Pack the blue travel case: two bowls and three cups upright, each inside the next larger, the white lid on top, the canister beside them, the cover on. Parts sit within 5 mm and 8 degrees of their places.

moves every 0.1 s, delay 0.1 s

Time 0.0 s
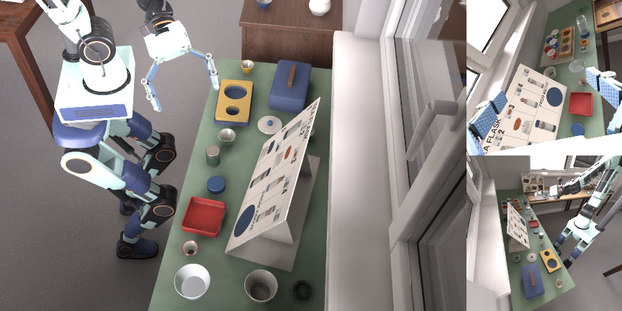C552 R470687439533550420407531481138e367616500

hold
B499498500
B496493500
B493487500
B489480500
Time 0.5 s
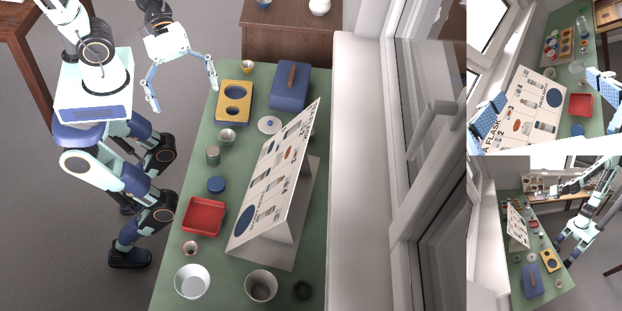C552 R469687437533549420407531481138e367616499

B486474500
B484470500
B483468500
B482467500
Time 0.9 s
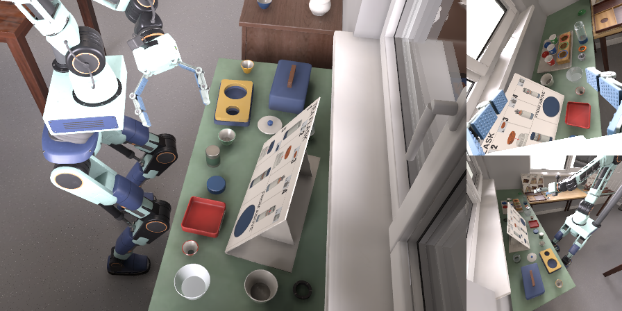C552 R464687424533550420407531481138e362616487

B482467500
B483468500
B484471500
B486475500
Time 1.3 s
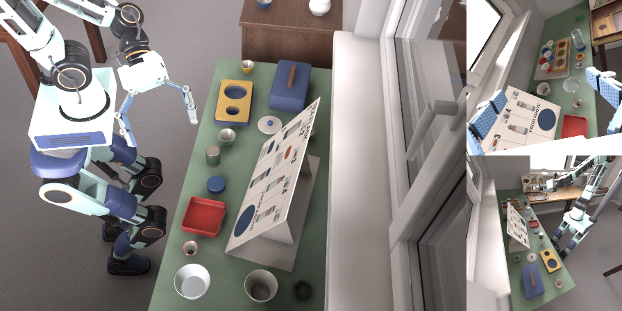C552 R458687407533550420407531481138e354616469

B489480500
B493486500
B496493500
hold
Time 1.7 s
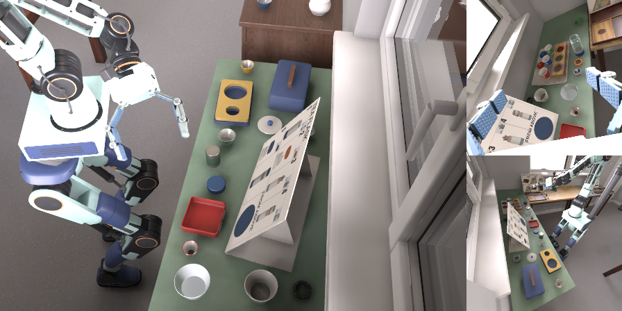C552 R455687400533550420407532481138e352616462

hold
hold
hold
hold
hold
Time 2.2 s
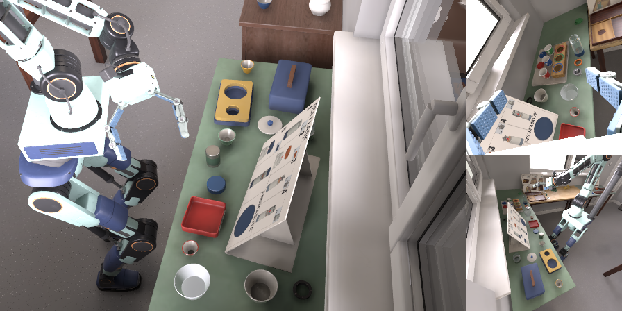C552 R455687401533550420407531481138e351616462

R501501500501500500500
R503502501503501499500
R506503503506502498500
R508503504508503498500e507498495
R511504505510503498500e508498494
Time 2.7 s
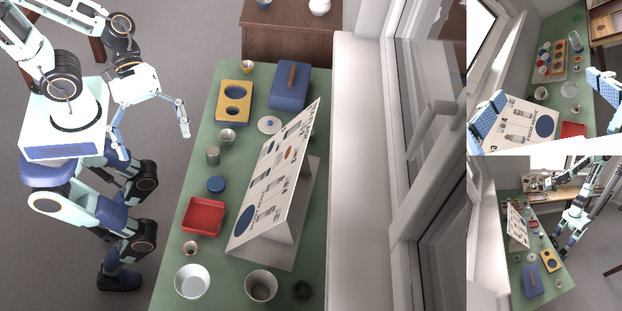C552 R456688401533553422407534484138e353616462

R515504508512503497500e510498495
R519503511514503496500e512498495
R523502514515503495500e513497495
R527501516517503493500e515497496
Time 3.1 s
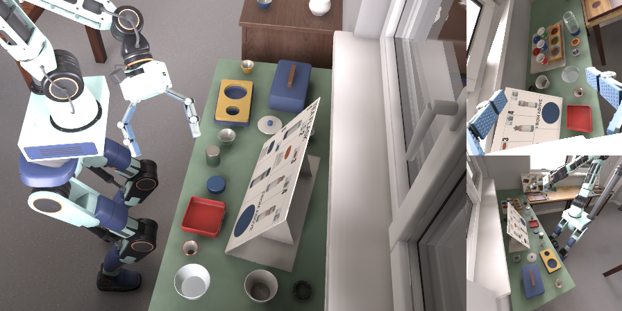C552 R462689405532565431408540495138e357615460

R531497520518503492500e516496497
R536493522519504490500e518496499
R539492521520508487500e521496505
R536496513520515484500e525494516
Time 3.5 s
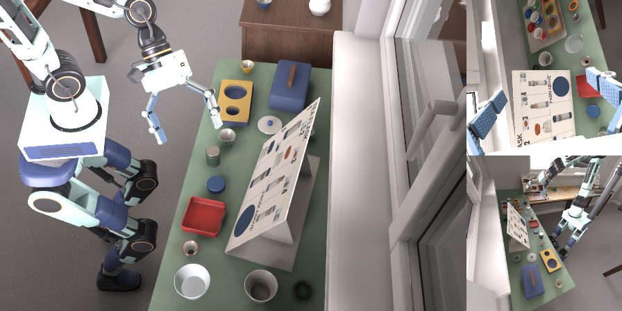C552 R476688413537577448414549513138e365613459

R524505499516521485500e526494522
R511515487512524487500e525496520
R505523481510524489500e526498516
R503527478510525490500e529499512
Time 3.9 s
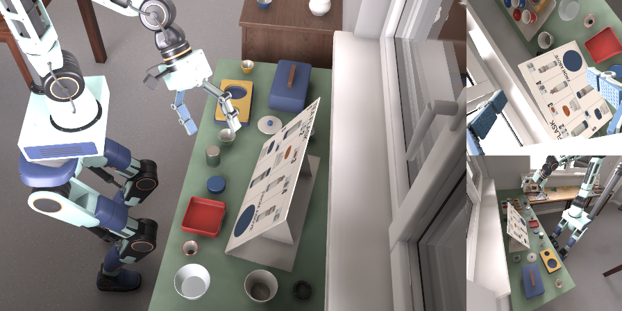C552 R487690414540581457435558549138e377611467

R502530477510526489500
R500533475510526489500
R498536473511526489500e532504498
R496537472512526489500e530505491
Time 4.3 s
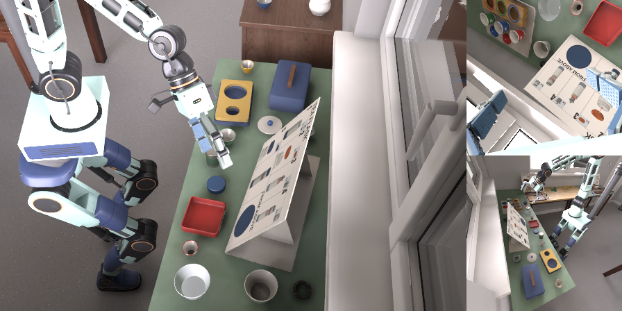C552 R489703404536582455470556578138e391611471

R492538470512527489500e529507486
R490538472511526489500e527508484
R489538473510526490500e524509481
R487536474510525490500e521509478
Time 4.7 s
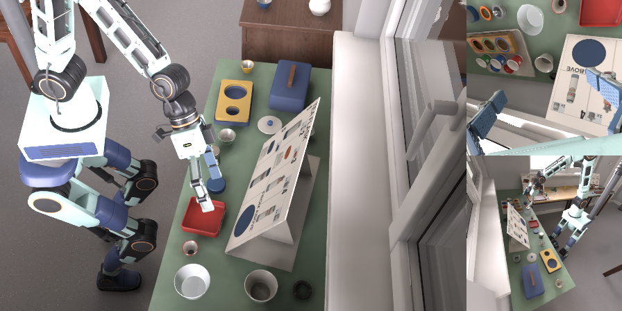C552 R486720391531585457513541590138e405614466

R485535475509524490500e517509477
R483534477509523491500e514510476
R483531479508522491500e511510477
R485528482507520492500e508509478
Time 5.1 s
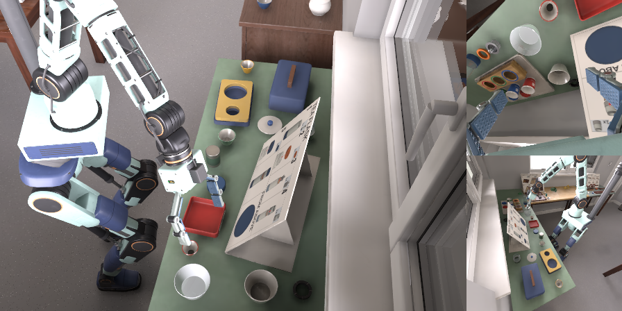C552 R480736379528587459552522583138e413619455

R485525485506518493500e506509479
R486521486505516493500
R488517489505513494500
R490514492504511496500
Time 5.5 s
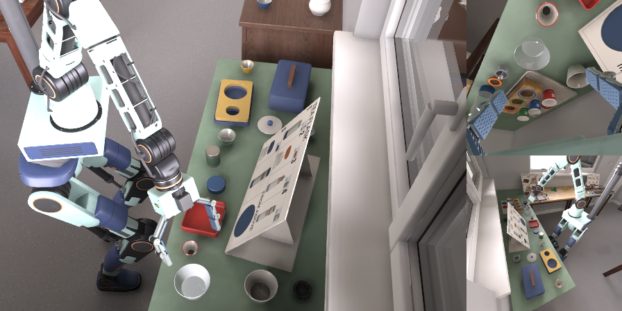C552 R473748372527588460575507566138e416623446

R493511494502508497500
R495507497501505498500
R497503498501503499500
hold
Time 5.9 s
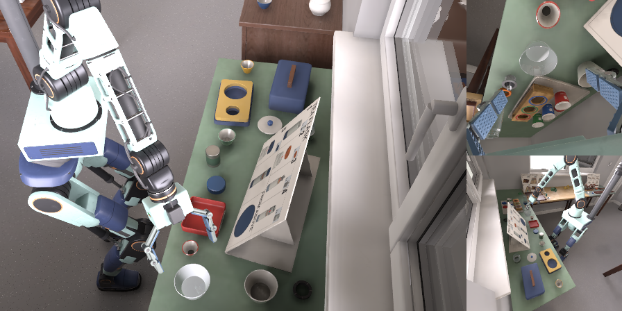C552 R470753369526588461583500556138e417625442

hold
R500500500
hold
R501506496500499501482
R502517489502496501500
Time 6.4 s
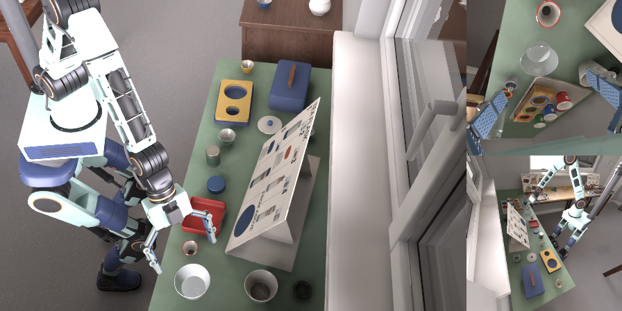C552 R470753368526588461584500555138e418625441

R503526487503495502500
R501528492503496502500
R501522499502496501500
R500511500
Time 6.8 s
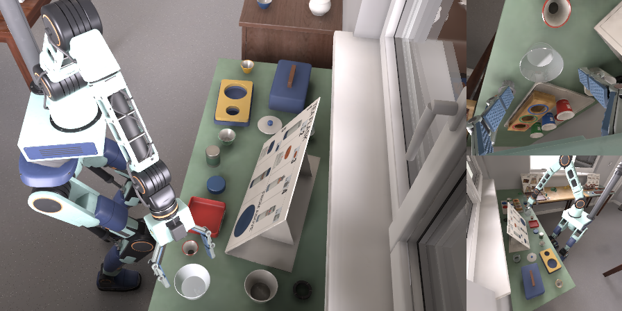C552 R471763364525590465580500560120e419631432

hold
R500500501
hold
R500505499
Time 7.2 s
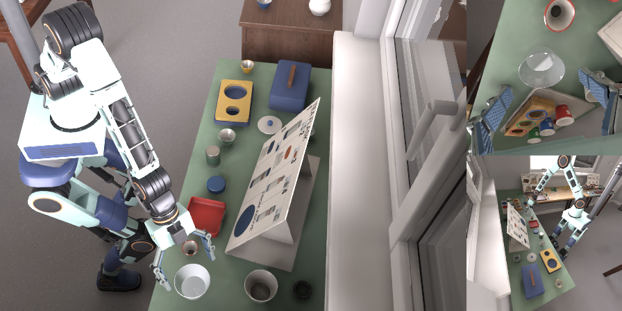C552 R471765364526591466579500561120e419632429

R501516497
R502522496
R502520496
R501513498
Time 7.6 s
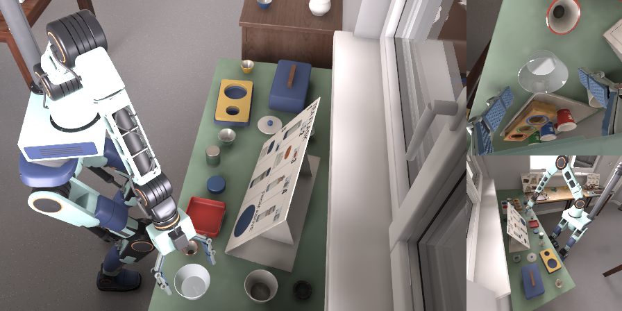C552 R471771363526591467579500561120e421636426

hold
R500501500
hold
R500500500500500500460
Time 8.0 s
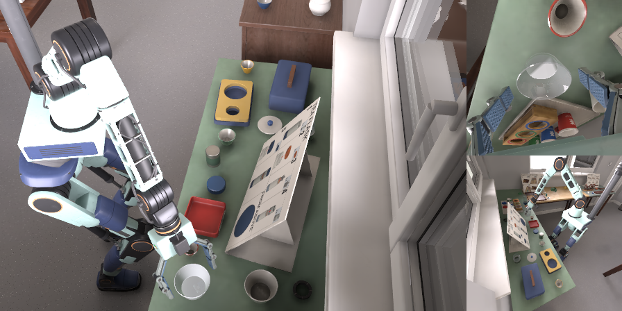C552 R471775363526591466579500561120e423638424

R500500500500500500460
R500500500500500500460
R500500501500500500460
R500500501500500500460
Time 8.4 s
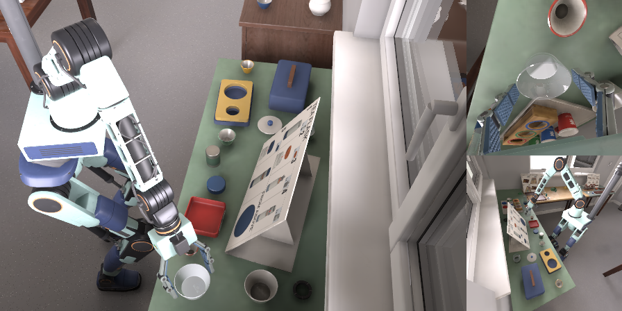C552 R471775363526591466579500561094e423638424

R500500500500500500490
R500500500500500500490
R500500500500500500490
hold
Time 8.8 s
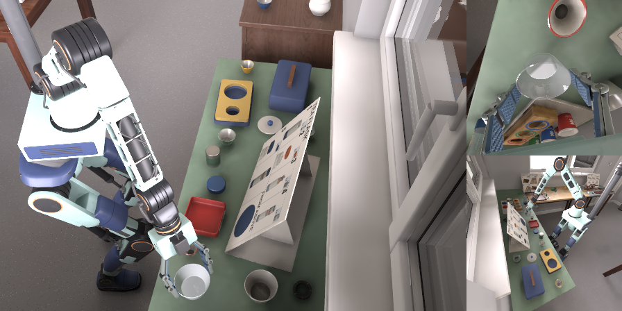C552 R471775363526591466579500561092e423638424

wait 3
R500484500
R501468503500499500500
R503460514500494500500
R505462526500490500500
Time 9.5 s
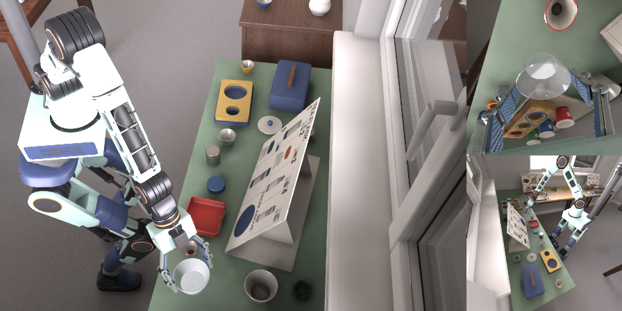C552 R472766364526590467578500563093e420634428

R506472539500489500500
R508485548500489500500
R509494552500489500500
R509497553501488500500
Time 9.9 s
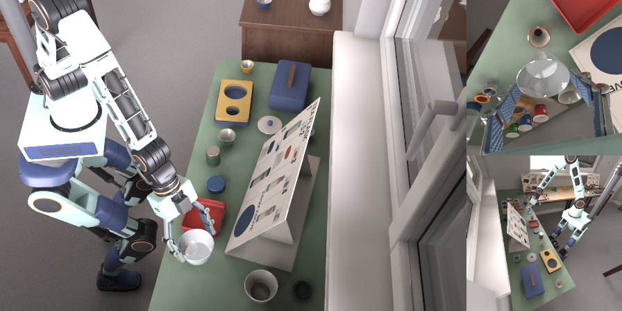C552 R475755385532590471565501576093e412623441

R509497553501488500500
R509498552501488500500
R509498553501488501500
R509498552501489500500
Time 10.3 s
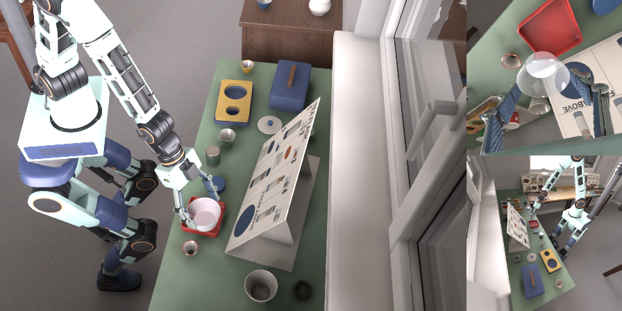C552 R478754406536590477552501586092e410620448

R509498552500489500500
R508498552500488500500
R508498553501488500500
R509498552501489500500
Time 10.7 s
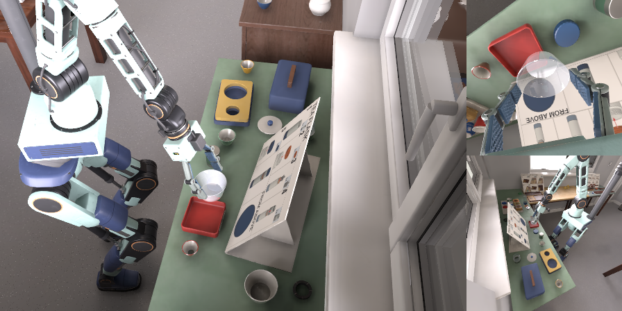C552 R482753430540590484536501593092e410617458

R509499552500488500500
R509498552500488500500
R509498552501489500500
R509498552501489500500
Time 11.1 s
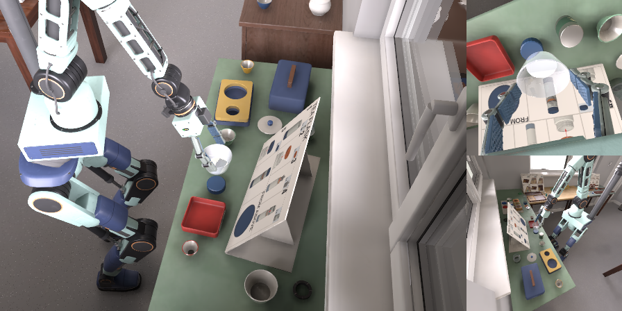C552 R486752453542590491519501598092e409615467

R509498553500488500500
R509498554500488500500
R509498553500488500500
R509498552501488500500
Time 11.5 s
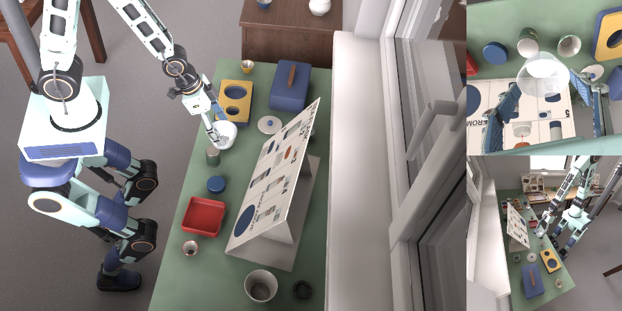C552 R489752477543591499501501600092e410615477

R509498553501488500500
R509498552501489500500
R509498552500489500500
R509498552500488500500
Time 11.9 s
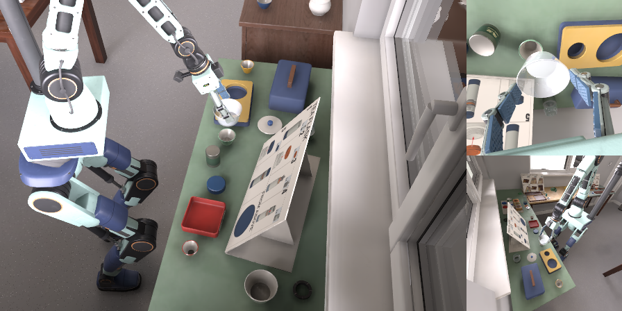C552 R493751500542591506484501599092e412617484

R508498553501488500500
R509498553501488499500
R509499552501488499500
R509502552501488500500e516510511
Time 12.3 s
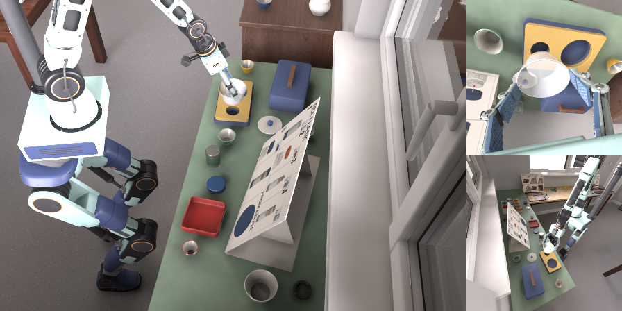C552 R497750524540591514466501594092e416619491

R507511545500489500500e520513512
R506519537501490500500
R503524522501492500500
R502524508501494499500
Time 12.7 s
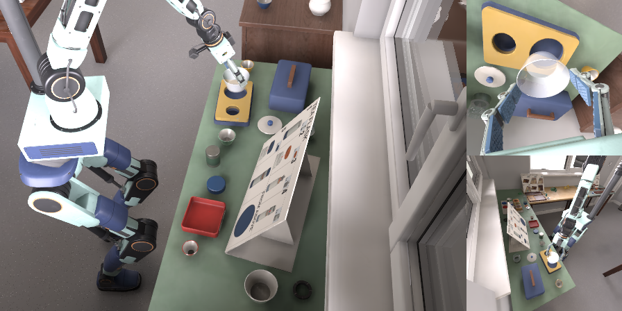C552 R499756543537591520452500587092e424625497

R500516501501496499500
hold
R499500499
hold
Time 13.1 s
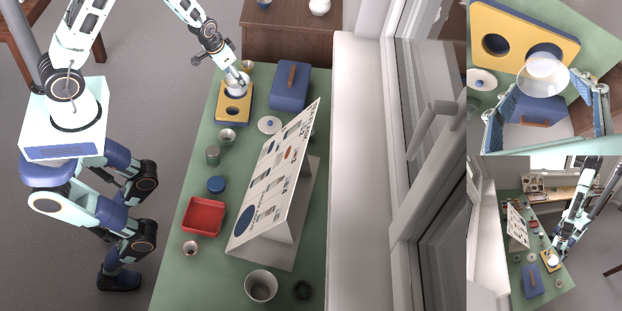C552 R500761544537590522447500585092e430629498

R500501500499500501500
R499504504498500503500
R499508508497500504500
R500514507498500503500
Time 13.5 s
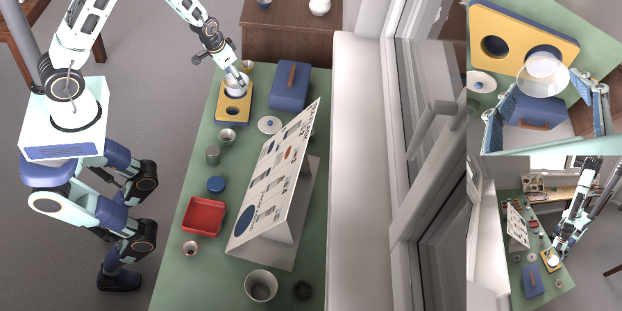C552 R499763545534592520447500585092e430629499

R500519503
R500517500
R499511499
R499505500
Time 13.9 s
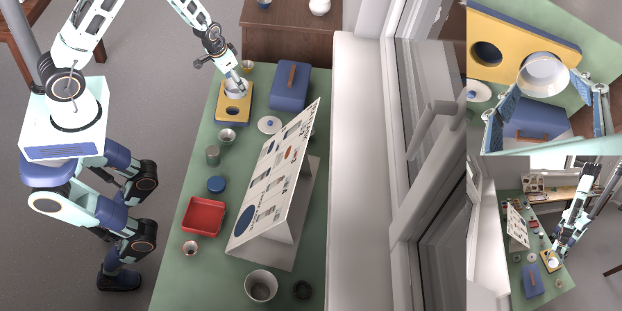C552 R499770546532593519447500585092e434634503

hold
hold
R500501500500500500519
hold
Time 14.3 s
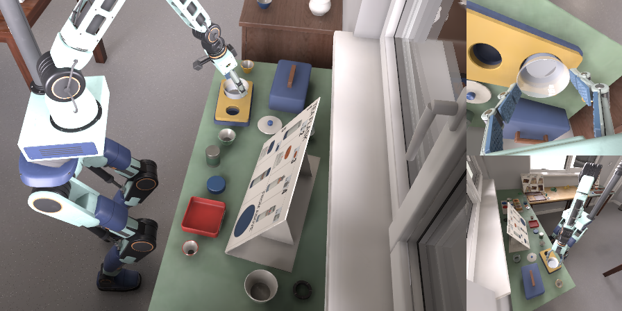C552 R499771546532593520447500585092e435635504

hold
hold
hold
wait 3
R500484497
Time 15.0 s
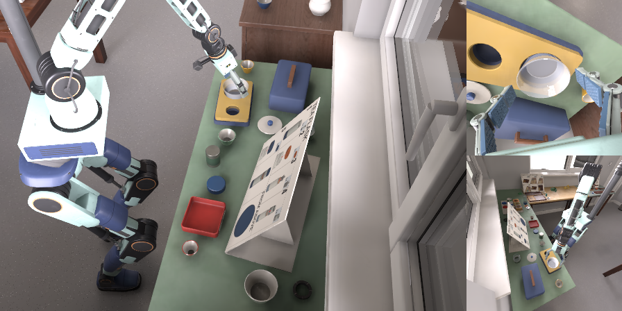C552 R499771546532593520447500585111e435635504

R499469491
R495469474500501500500
R493478458500502500500
R491488450501502499500
